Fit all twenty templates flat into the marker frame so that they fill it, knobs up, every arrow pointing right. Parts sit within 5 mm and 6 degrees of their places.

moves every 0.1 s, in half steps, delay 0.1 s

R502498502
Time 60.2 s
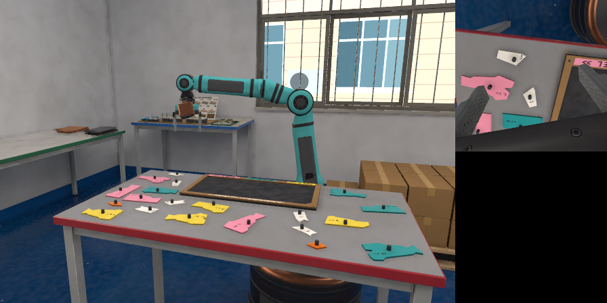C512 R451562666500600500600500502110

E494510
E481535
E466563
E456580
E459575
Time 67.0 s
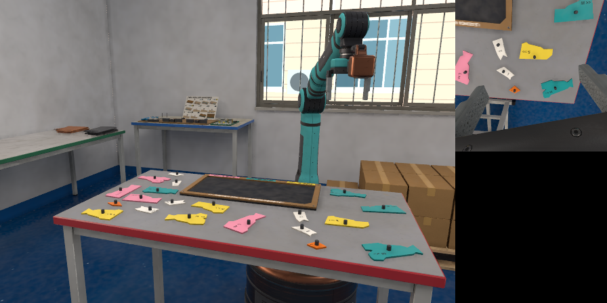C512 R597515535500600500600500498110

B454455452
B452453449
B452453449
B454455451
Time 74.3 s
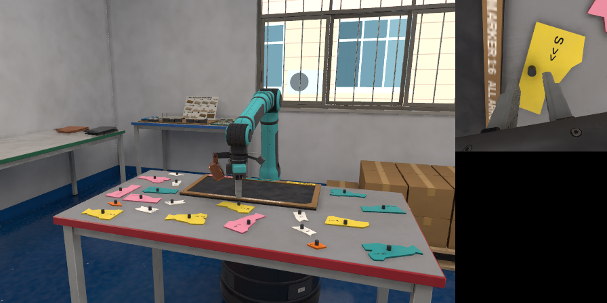C512 R511607554500600500503500400028

hold
hold
R500520502
R500538502
R500546502
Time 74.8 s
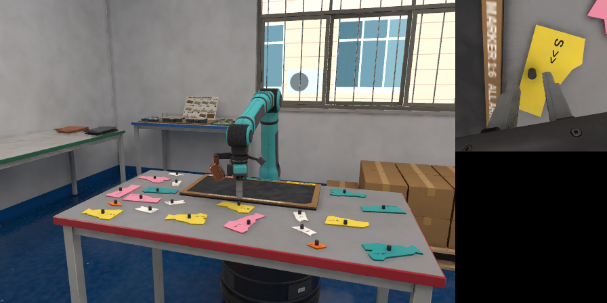C512 R512608554500600500503500400028

R500538502
R502522502
hold
hold
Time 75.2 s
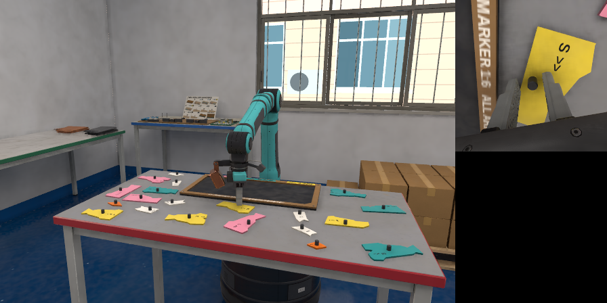C512 R512615554500600500503500400028

hold
hold
R500498502500500500472
hold
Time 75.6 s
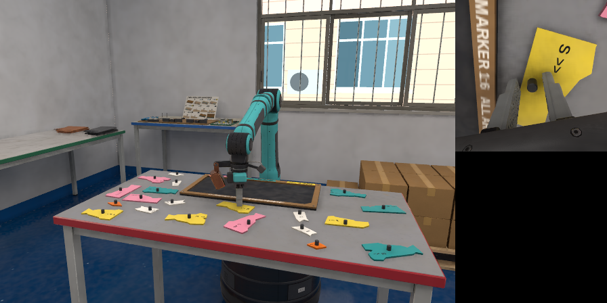C512 R512615554500600500503500400025

hold
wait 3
R500468502
R502442502
R510436508
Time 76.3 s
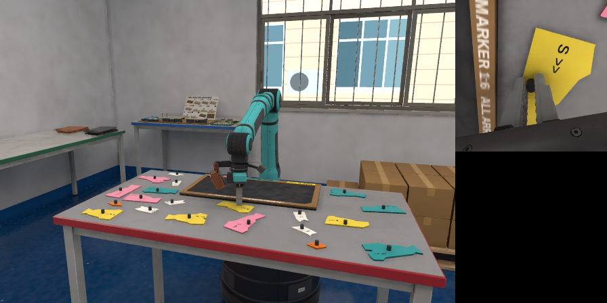C512 R512615554500600500503500400010

R525450521
R555466544500498500500
R584474566500494500500
R609476587500492500500
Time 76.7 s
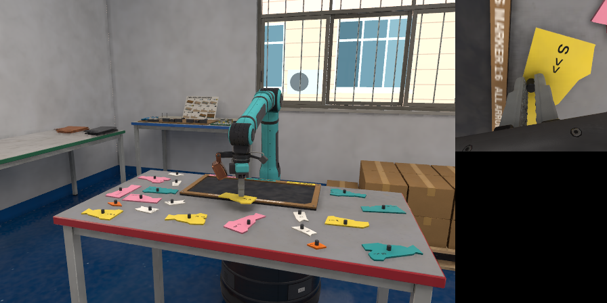C512 R515606556500600500503500400010

R624480597500492500500
R631486603500492500500
R634492605500492498500
R635496606500492498500
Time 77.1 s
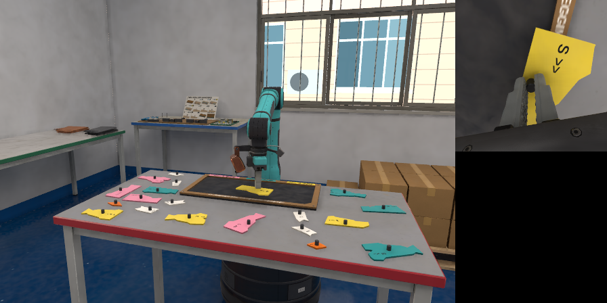C512 R533603570499600500507500400010

R634498606502492498500
R635502605502492498500
R634504603
R627508600500494498500
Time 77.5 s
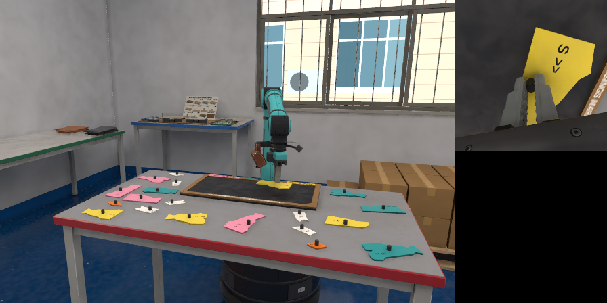C512 R555603587499600500512500401010

R617510592500494498500
R598512580500494498500
R578514564500494498500
R552512542
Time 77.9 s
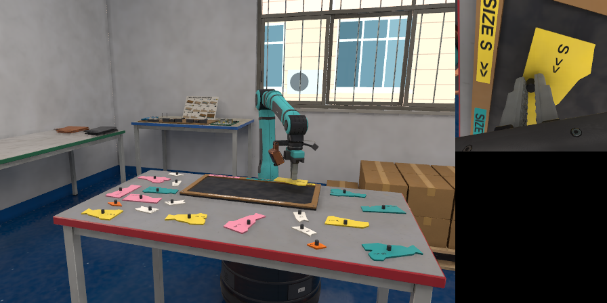C512 R574604601499600500515500401010

R532512525
R516508513
hold
R503500505
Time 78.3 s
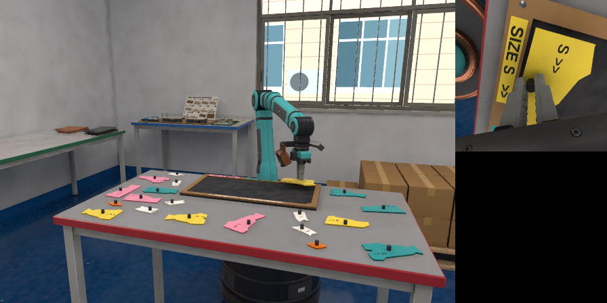C512 R581607607500600500517500401010

hold
hold
R502510500
R504522499
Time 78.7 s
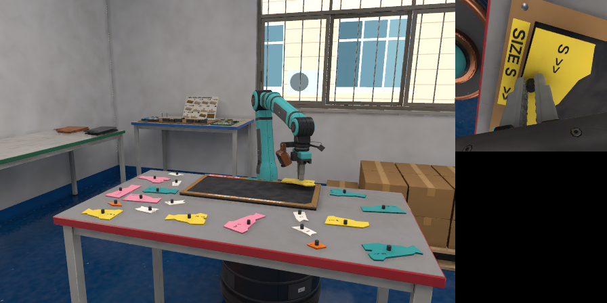C512 R581607607500600500517500401010

R504528499
R502524498
R502516500
R500512502
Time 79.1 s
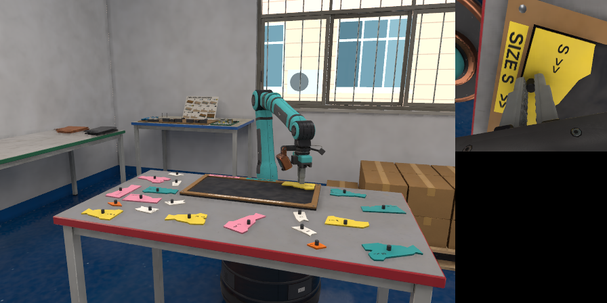C512 R582611607500600500517500401010

R502508502
R503504505
hold
hold
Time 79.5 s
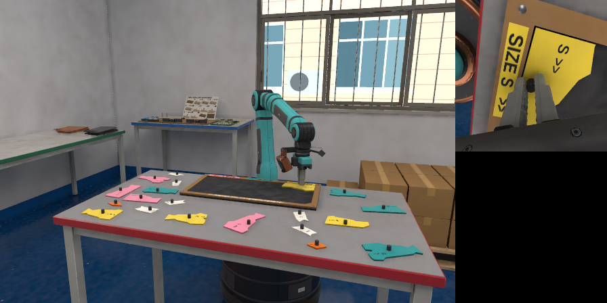C512 R582613607500600500517500401010

hold
hold
R500500502500500500518
hold
hold
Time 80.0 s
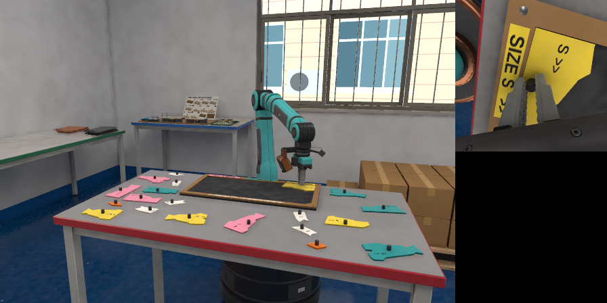C512 R582613607500600500517500401023

hold
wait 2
R502478502
R500460500
R491454494500504500500
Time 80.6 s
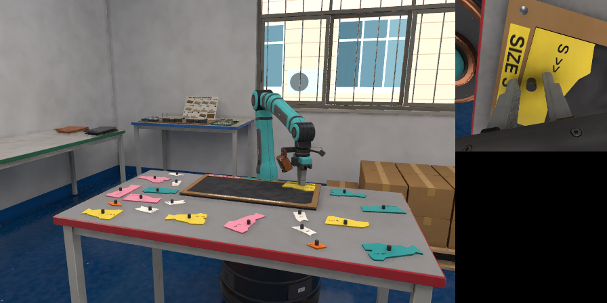C512 R582612607500600500517500401028

R474462483500510500500
R440472458500524500500
R405476431500536500500
R376480410500548500500
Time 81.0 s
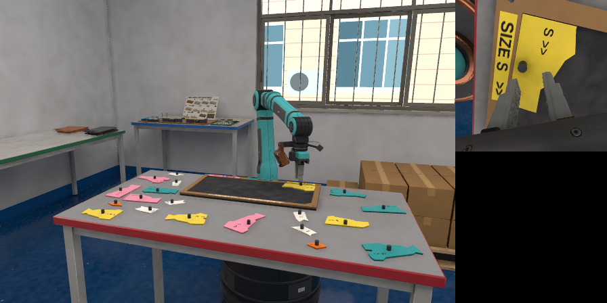C512 R577606603500600500509500400028

R360482399500554500500
R352484394500556502500
R347486394500558502500
R347490392500558502500
